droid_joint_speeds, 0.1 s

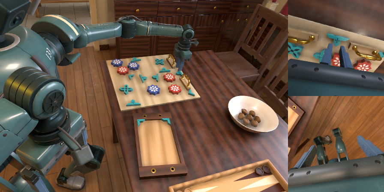R joints 114 55 -78 125 -60 107 -94, 310 -201 290, 0 0 -100, -18 -98 0, 110. L joints 78 59 -78 40 85 -87 14, 501 600 61, 0 0 -100, 55 -84 0, 20. Torso joints 305. Base. Camera 495 -372 701, -13 72 -68, 97 25 8

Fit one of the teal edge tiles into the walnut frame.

[0.00, 0.00, 0.00, 0.00, 0.00, 0.00, 0.00, 0.00, 0.00, -0.08, 0.01, -0.16, 0.02, -0.01, -0.04, 0.82, 0.000, 0.000, 0.000, 0.00]
